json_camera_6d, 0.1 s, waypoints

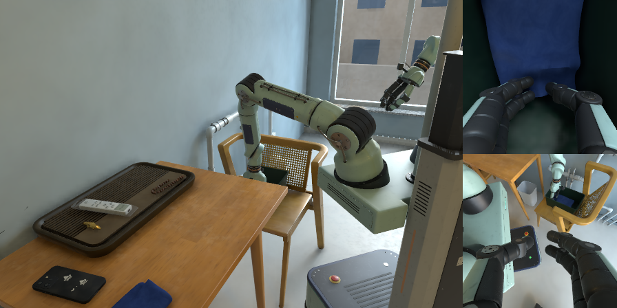R 659 -202 1408, -56 80 22, -4 -30 95, 23, tips 0 -23 176, 15 22 178, -15 21 178. L 115 238 1660, 4 92 40, 89 15 -43, 20, tips 0 22 177, 15 -21 178, -15 -21 178. Camera 1384, -4 -91 -41
{"right": {"position": [0.659, -0.202, 1.408], "rotation": [-0.826, -0.526, -0.201, -0.042, -0.298, 0.954], "gripper": 0.023, "thumb": [0.000, -0.023, 0.176], "index": [0.015, 0.022, 0.178], "middle": [-0.015, 0.021, 0.178]}, "left": {"position": [0.115, 0.238, 1.660], "rotation": [0.455, -0.373, 0.809, 0.890, 0.151, -0.431], "gripper": 0.020, "thumb": [0.000, 0.022, 0.177], "index": [0.015, -0.021, 0.178], "middle": [-0.015, -0.021, 0.178]}}

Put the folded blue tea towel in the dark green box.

{"right": {"position": [0.658, -0.202, 1.408], "rotation": [-0.828, -0.522, -0.206, -0.048, -0.300, 0.953], "gripper": 0.023, "thumb": [0.000, -0.023, 0.176], "index": [0.015, 0.023, 0.178], "middle": [-0.015, 0.021, 0.178]}, "left": {"position": [0.115, 0.246, 1.663], "rotation": [0.455, -0.373, 0.809, 0.890, 0.151, -0.430], "gripper": 0.020, "thumb": [0.000, 0.022, 0.177], "index": [0.015, -0.021, 0.178], "middle": [-0.015, -0.021, 0.178]}}
